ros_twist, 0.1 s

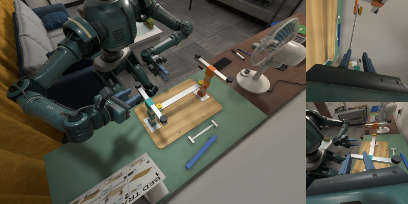R 427 -314 298, 1 93 -37, 100 -1 0, 34. L 418 -56 163, 92 -39 1, -1 1 100, 34. Base. Camera 671 -506 697, -34 43 -83, 82 57 -4

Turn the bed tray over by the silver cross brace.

right_twist: {linear: {x: 0.000, y: 0.000, z: 0.000}, angular: {x: 0.00, y: 0.00, z: 0.00}}
right_gripper: {position: 0.034}
left_twist: {linear: {x: 0.147, y: -0.071, z: -0.060}, angular: {x: 0.00, y: 0.00, z: 0.00}}
left_gripper: {position: 0.034}
cmd_vel: {linear: {x: 0.000, y: 0.000}, angular: {z: 0.00}}
